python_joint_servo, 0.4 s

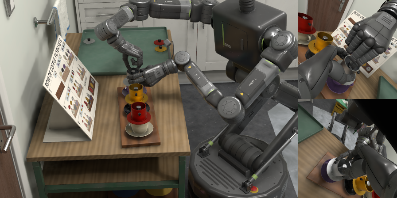R joints 107 33 -93 68 129 -110 -113, 501 -200 155, 0 1 -100, -90 43 0, 8, tips 15 30 125, 15 64 125, 6 43 74, -10 40 66, -22 39 59. L joints 60 1 -73 105 -10 -76 136, 505 -196 120, 40 -82 -41, -90 -44 0, 51, tips 16 -12 125, 25 -78 125, 7 -78 125, -10 -43 56, -22 -42 51. Torso joints 181. Base. Camera 1378 1208 1099, -47 -69 -56, -82 57 -2
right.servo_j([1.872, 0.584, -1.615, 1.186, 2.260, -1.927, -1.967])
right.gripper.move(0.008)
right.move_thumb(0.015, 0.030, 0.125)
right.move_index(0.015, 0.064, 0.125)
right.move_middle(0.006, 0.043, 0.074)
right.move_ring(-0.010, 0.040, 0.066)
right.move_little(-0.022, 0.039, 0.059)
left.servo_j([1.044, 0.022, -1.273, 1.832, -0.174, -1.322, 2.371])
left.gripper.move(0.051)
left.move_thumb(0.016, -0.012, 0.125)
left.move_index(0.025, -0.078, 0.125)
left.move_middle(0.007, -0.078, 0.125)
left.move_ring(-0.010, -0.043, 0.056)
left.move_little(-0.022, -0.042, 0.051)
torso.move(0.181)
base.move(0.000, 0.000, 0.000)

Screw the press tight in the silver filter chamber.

right.servo_j([1.936, 0.509, -1.761, 1.155, 2.257, -1.984, -2.235])
right.move_thumb(0.016, 0.030, 0.125)
right.move_index(0.015, 0.063, 0.125)
right.move_middle(0.006, 0.043, 0.073)
right.move_ring(-0.010, 0.041, 0.066)
left.servo_j([1.047, 0.020, -1.273, 1.833, -0.173, -1.325, 2.368])
left.gripper.move(0.036)
left.move_thumb(0.017, -0.043, 0.118)
left.move_index(0.023, -0.063, 0.123)
left.move_middle(0.006, -0.064, 0.121)
left.move_ring(-0.010, -0.044, 0.056)
torso.move(0.179)
